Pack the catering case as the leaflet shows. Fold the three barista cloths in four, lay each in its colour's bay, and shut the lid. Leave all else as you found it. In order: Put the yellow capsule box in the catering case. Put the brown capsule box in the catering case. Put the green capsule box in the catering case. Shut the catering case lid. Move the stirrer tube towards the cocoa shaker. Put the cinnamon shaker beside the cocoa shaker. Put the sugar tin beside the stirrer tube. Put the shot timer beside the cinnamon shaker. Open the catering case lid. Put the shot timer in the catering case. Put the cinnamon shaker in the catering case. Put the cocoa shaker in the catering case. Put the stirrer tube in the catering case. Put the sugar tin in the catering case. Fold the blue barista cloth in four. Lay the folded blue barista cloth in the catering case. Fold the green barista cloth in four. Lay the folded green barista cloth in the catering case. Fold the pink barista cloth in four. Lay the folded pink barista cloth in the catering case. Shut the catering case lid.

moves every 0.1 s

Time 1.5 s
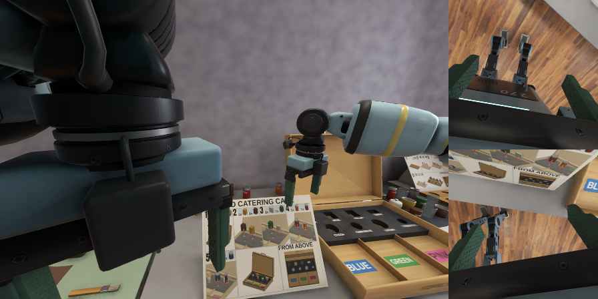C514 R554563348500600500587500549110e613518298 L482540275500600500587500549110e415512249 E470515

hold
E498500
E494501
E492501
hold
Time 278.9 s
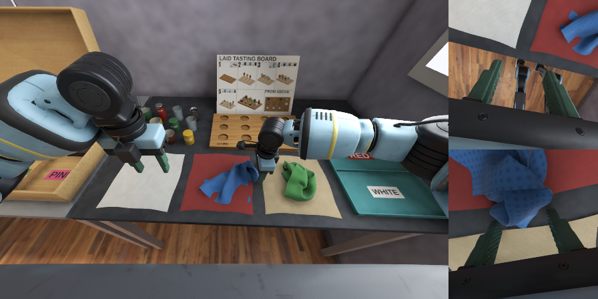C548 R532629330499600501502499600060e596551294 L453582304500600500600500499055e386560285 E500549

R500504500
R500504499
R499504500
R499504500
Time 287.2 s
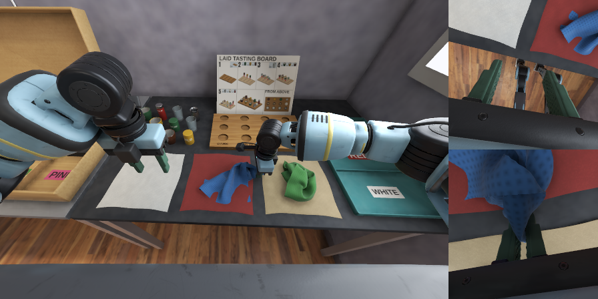C548 R532631331500600500502500600008e595553294 L453582304500600500600500499055e386560285 E500549

R500500500500500500495
hold
hold
hold
hold
hold
R500500500500500500490
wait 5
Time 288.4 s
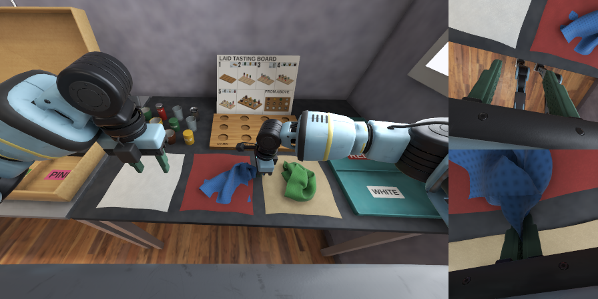C548 R532631331500600500502500600002e595553294 L453582304500600500600500499055e386560285 E500549

R498488498
R497477497
R496472498
R495473497
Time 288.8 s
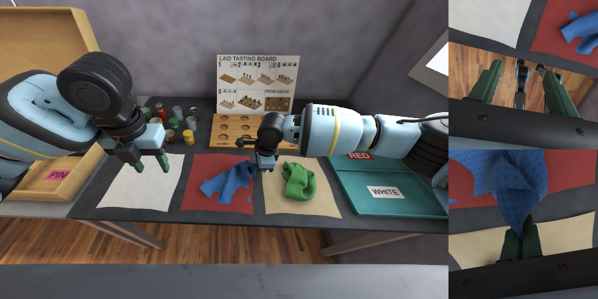C548 R531623330500600500502500600002e596549294 L453582304500600500600500499055e386560285 E500549

R494472497500499501500
R494472496e501484500
R492473495500500502500e501484500
R490474493500500503500
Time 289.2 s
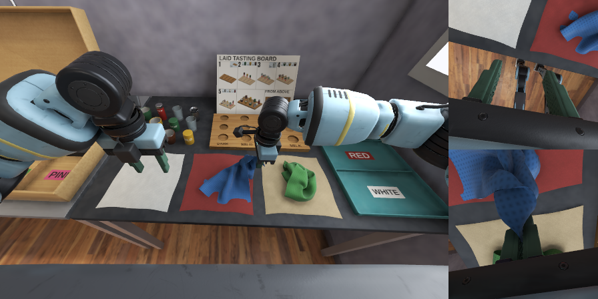C548 R527611328498600500501500600002e596542294 L453581304500600500600500499055e386560285 E500549

R488474494500500504500
R487474494500500504500
R488474494500500503500
R489474494500500504500
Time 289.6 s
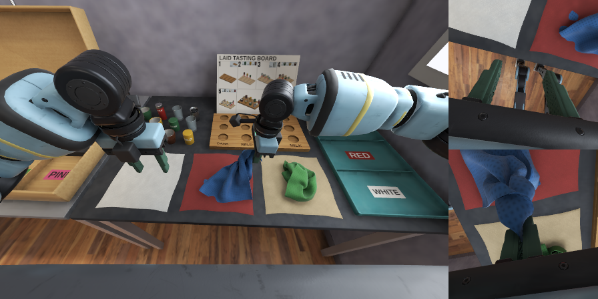C548 R522599325493600501501499600002e597537294 L453581304500600500600500499055e386559285 E500549

R489475494500500504500
R489475494499500504500e498487499
R488476494499500504500
R488476494500500504500
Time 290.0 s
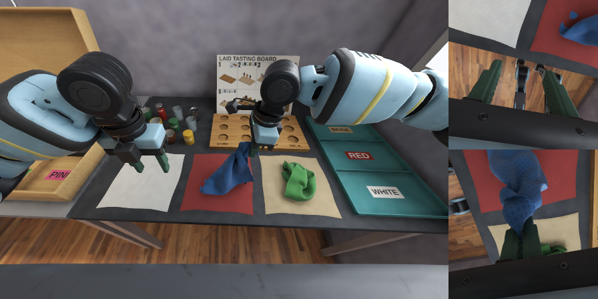C548 R517588323487599500502500600002e596533294 L453582304500600500600500499055e386560285 E500549

R489476493500500503500
R489474494500500503500
R489474493500500504500
R490477493500500504500
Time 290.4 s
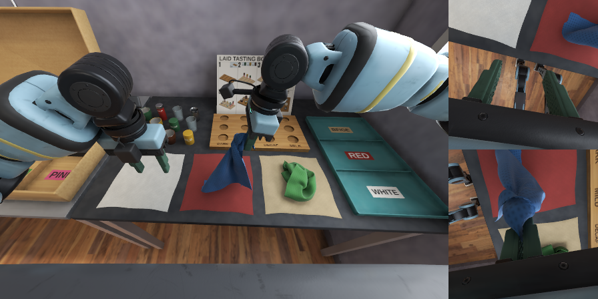C548 R512577320482598500502500600002e595529293 L453582304500600500600500499055e386560285 E500549

R494485496
hold
hold
hold
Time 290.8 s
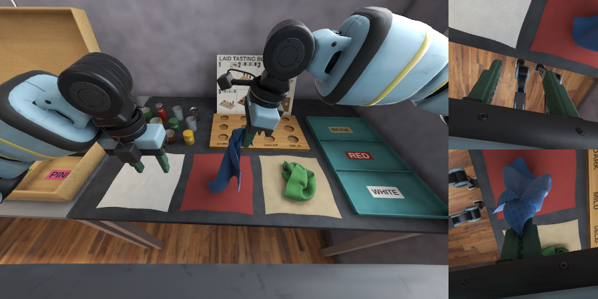C548 R511573319480598500502500600002e594528293 L453582304500600500600500499055e386560285 E500549

hold
hold
hold
hold
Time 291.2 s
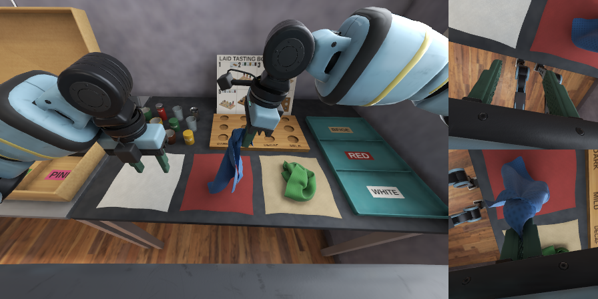C548 R511574319480598500502500600002e594528293 L453582304500600500600500499055e386560285 E500549

hold
hold
hold
hold
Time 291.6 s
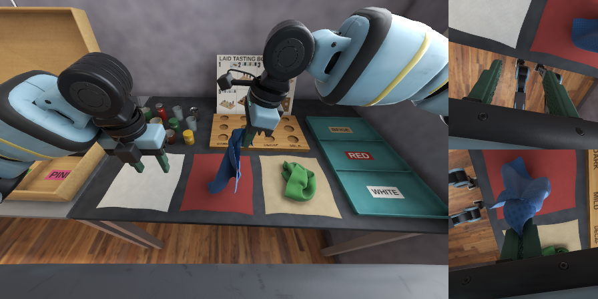C548 R511574319480598500502500600002e594528293 L453582304500600500600500499055e386560285 E500549

hold
hold
hold
hold
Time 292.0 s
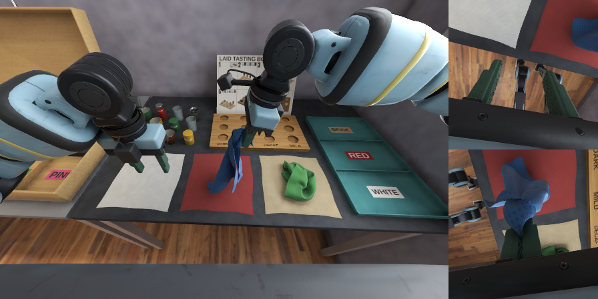C548 R511574319480598500502500600002e594528293 L453582304500600500600500499055e386560285 E500549

hold
hold
hold
hold
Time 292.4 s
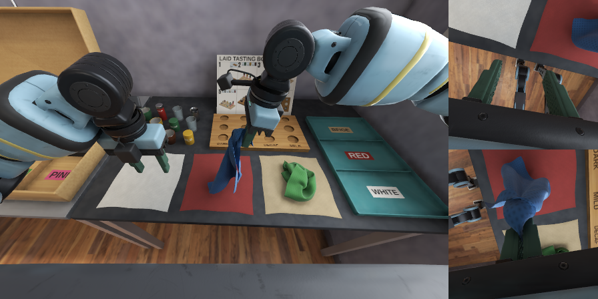C548 R511574319480598500502500600002e594528293 L453582304500600500600500499055e386560285 E500549

hold
R501489498
R503477496500500499500e500485496 Le499500500
R504472496500500498500e498481496
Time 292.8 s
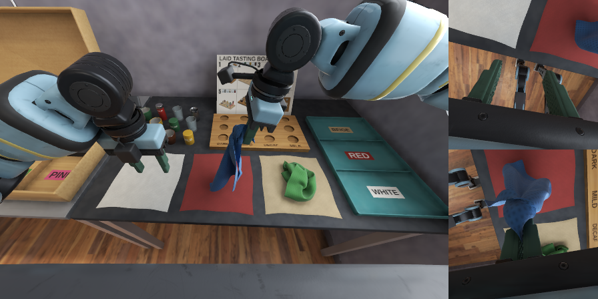C548 R511569318480598501502500600002e594525292 L453582304500600500600500499055e385560285 E500549

R504473496500500497500
R503473496
R502475496500500498500
R502473496500499498500
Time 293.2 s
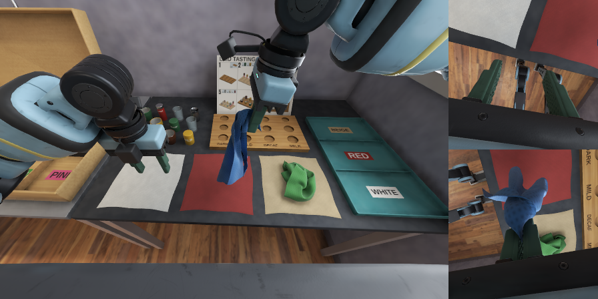C548 R513557316484599501502500600002e593519291 L453583304500600500600500499055e385560285 E500549

R502472496499500498500
R501471496500500498500e494482495
R501473496500500498500e494482495
R502473495500500498500e494485495
